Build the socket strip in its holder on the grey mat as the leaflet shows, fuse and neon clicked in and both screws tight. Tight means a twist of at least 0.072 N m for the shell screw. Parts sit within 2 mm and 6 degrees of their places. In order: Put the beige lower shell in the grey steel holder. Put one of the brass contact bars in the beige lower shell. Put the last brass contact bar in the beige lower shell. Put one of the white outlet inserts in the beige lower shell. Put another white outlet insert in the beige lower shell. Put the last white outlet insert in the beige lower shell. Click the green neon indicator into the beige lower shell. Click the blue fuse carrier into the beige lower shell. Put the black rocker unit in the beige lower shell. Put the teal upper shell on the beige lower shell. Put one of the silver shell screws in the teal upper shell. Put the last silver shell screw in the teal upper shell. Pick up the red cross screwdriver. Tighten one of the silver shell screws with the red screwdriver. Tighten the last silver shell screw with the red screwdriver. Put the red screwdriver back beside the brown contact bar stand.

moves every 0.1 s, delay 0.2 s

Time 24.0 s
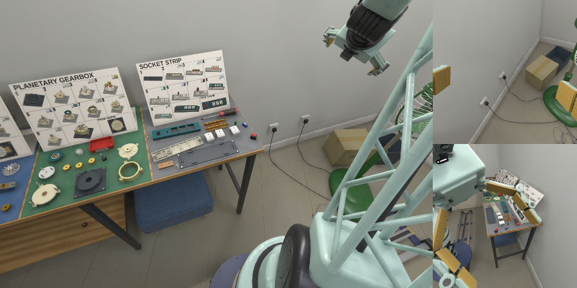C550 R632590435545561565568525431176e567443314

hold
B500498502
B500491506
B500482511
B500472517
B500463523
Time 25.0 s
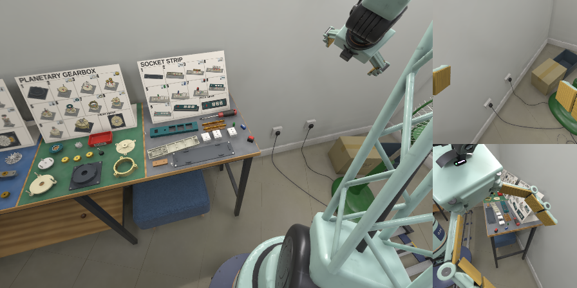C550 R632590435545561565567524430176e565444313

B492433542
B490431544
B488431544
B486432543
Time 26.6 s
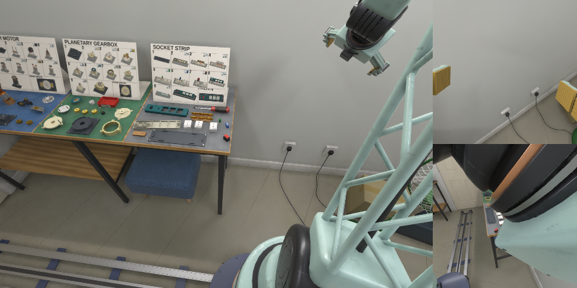C550 R632590435545561565568525431176e567443314

hold
hold
R500501500
R500505500e500505500
R500512500e500512500
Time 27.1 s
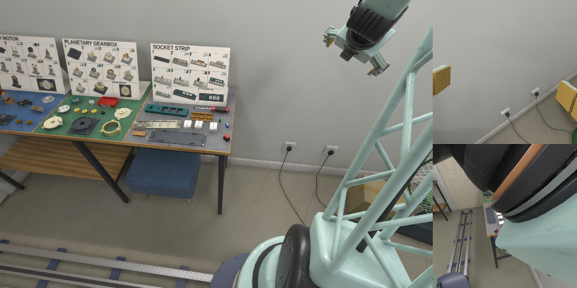C550 R632590435545561565568525431176e567443314

R500519500e500519500
R500524500e501523502
R500527500e501524504
R500525500e501523502
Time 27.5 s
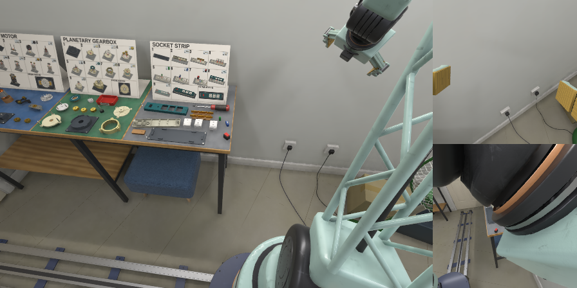C550 R632590435544562565568525431176e568444314

R500523500e500522501
R500521499e500521500
R500520500e500520499
R500519500e499520499
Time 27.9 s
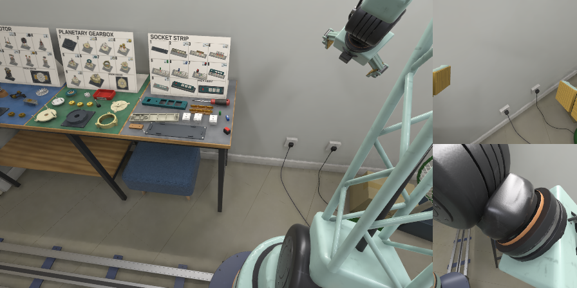C550 R632591435545561565568525431176e568444315

R500519500e499520499
R500521500e500521500
R500522500e500522500
R500522500e500522500
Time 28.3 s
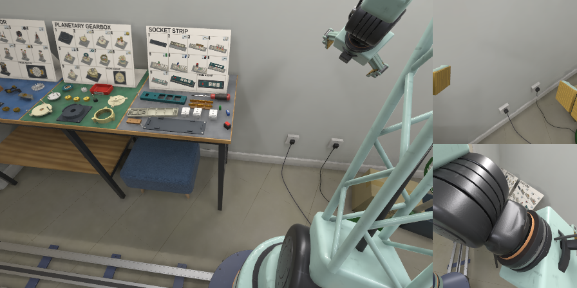C550 R632591435545561565568525431176e568444315

R500519500e499521498
R500515500e498519494
R500508500e498512495
hold
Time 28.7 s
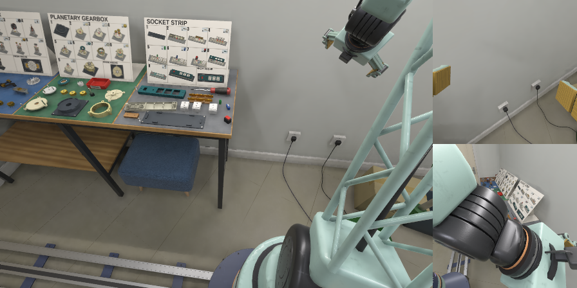C550 R632591435545561565568525431176e568444315

hold
hold
hold
R498501500500500500460
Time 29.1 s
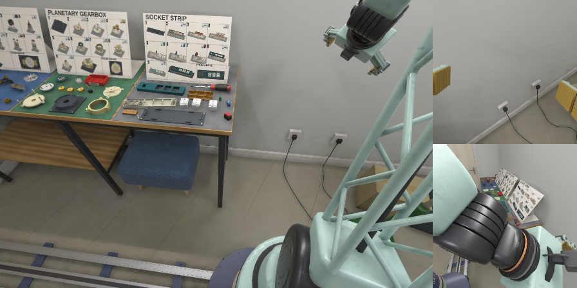C550 R632589435545561565568525431176e567443313

R490501500498497500460
R479502500496494499460
R465502499494491498500
R454504499492488498460
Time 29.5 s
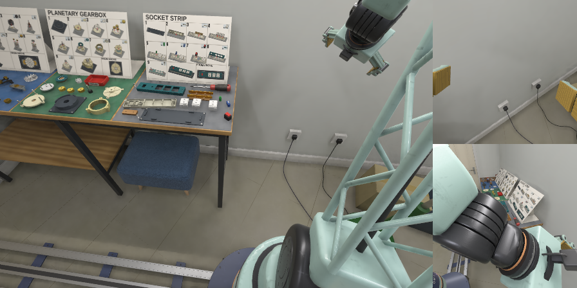C550 R630590435544562565569524431176e567443313

R446504499491485498460
R443505499491483498460
R442505500491482498460
R442504500491482499460
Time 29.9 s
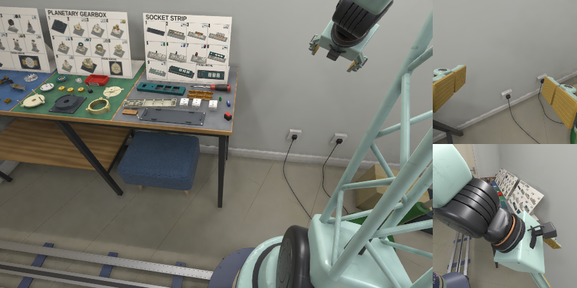C550 R613591435536567565580514441136e561441310

R442504501491482499460
R441503501492481499500
R440503501493480500500
R441502500493480500500
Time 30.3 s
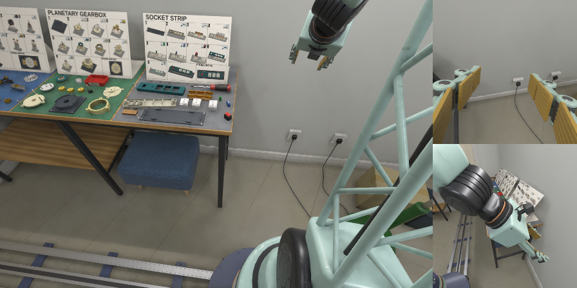C550 R589594435524574563592504460082e555440308

R441501501493480500500
R439500502494480500500
R438500502494480500500
R438499502494480500500
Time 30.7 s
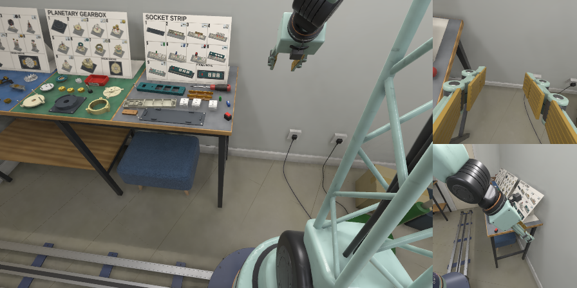C550 R566597435510579560599499486071e550440307

R439499502495479501500
R440500501496479502500
R440500501496479502500
R441501501496479502500
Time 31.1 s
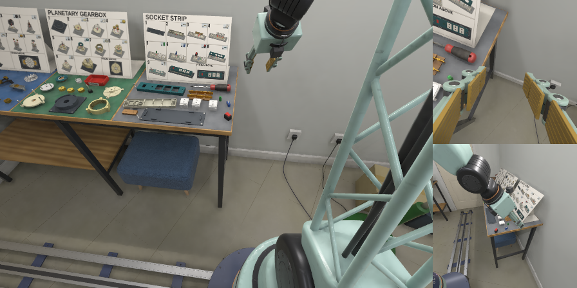C550 R542599435496584555599496513071e545440310

R443503500497479502500
R443503500498479503500
R443503499498479503500
R444504500498479503500
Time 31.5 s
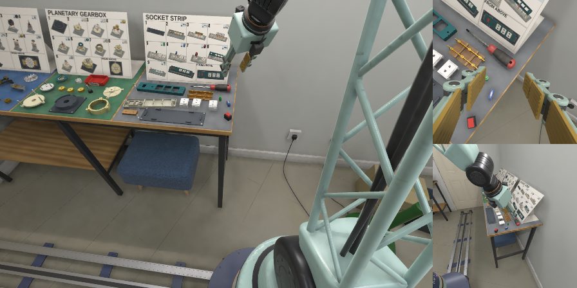C550 R518600435482586547591497541071e540442314

R443506500499479504500
R443505500499479505500
R444505500500480505500
R444506500500480505500
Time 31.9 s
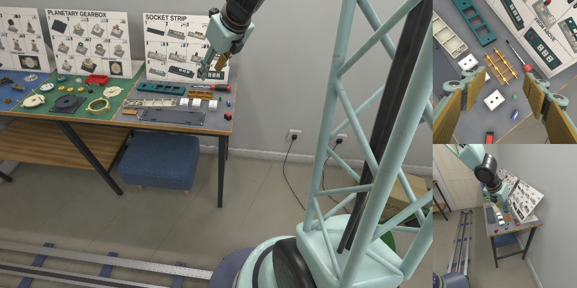C550 R495603435468587538576499565071e535445321

R444506499501480506500
R443507499501479506500
R443508499502480507500
R443508500502480507500
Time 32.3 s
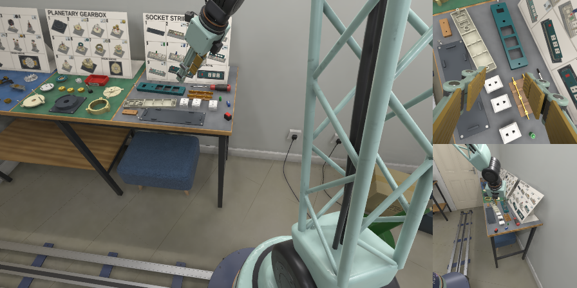C550 R471605435456586527555502583071e528450331

R444509500502481508500
R445510500503481508500
R445511500503482509500
R448512500503483509500
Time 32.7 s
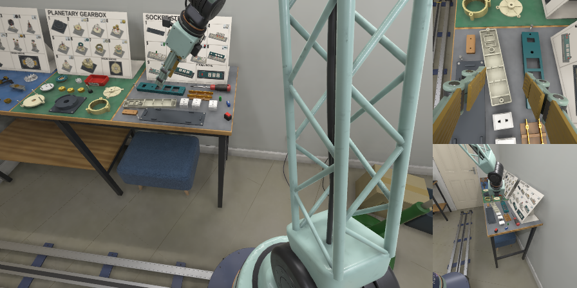C550 R448609435445582515529503596071e519457342

R458514500502487508500
R471514500501491506500
R486508500501495504500
hold
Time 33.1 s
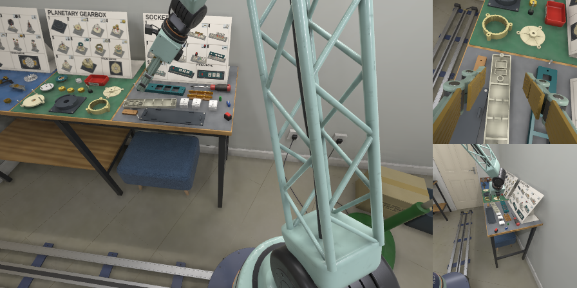C550 R427614435436577503506501600071e510467353

hold
R501500501
hold
hold
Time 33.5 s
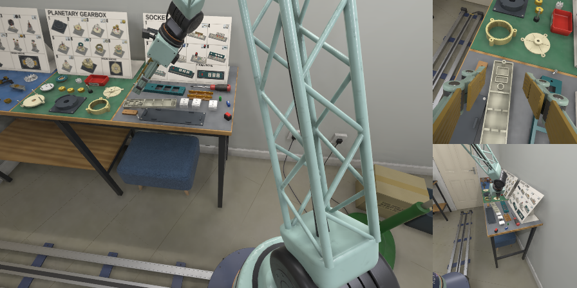C550 R423616435434575501501500600071e508470356

R499510499
R498519498
R496524498
R497522497
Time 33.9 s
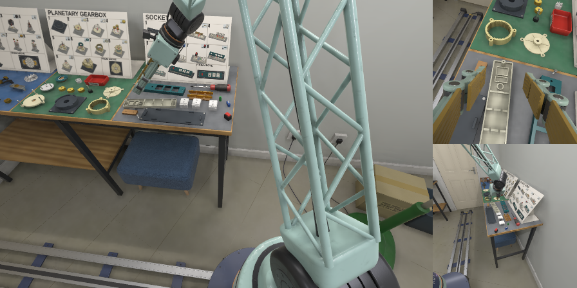C550 R423617435434575501501500600071e508470357

R498521498
R499520499
R499517499
R499516500
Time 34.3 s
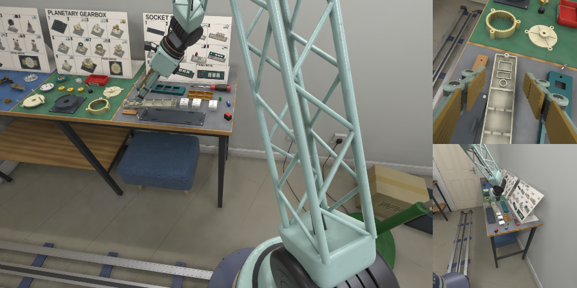C550 R422627434433575501501500600071e506475361

R500514500
R501513500
R500509500
hold
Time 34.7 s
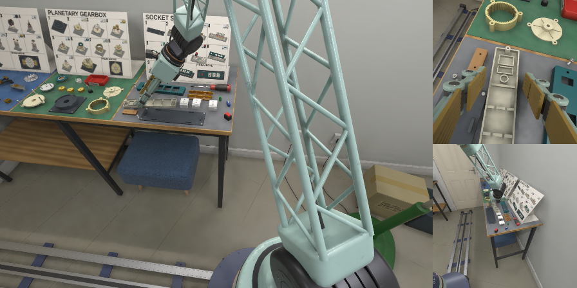C550 R421634434433575501501500600071e504478365

hold
hold
R500500499500500500460
R500500500500500500460
